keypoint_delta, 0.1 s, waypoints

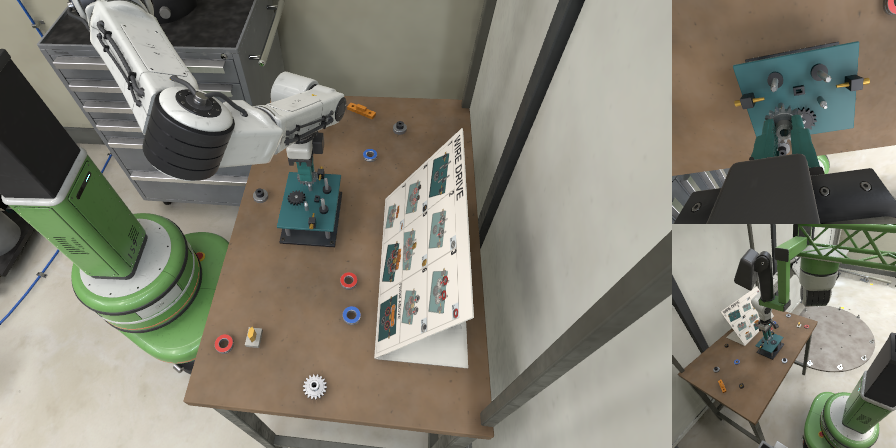R -112 784 678, -1 100 0, -11 0 -99, 19. Base. Camera 935, -5 83 56, 100 6 0

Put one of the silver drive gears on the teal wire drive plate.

R501504502499500482503500520 B500500500
